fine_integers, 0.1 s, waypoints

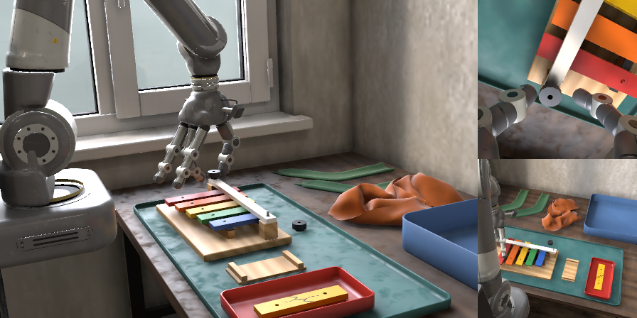R 408 148 845, 0 0 -100, -92 -39 0, 43, tips 0 -37 176, 30 115 165, 0 29 177, -30 117 163. Camera 22 -1067 1197, 34 91 -25, 93 -36 -5
40791,14819,84526,-26147,17377,-35,4313,0,-3748,17600,3034,11516,16514,0,2895,17713,-3034,11726,16349

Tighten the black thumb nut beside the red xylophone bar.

41048,14938,84526,-26400,16992,-35,4186,0,-3414,17571,3034,12417,15732,0,3009,17727,-3034,12274,15902
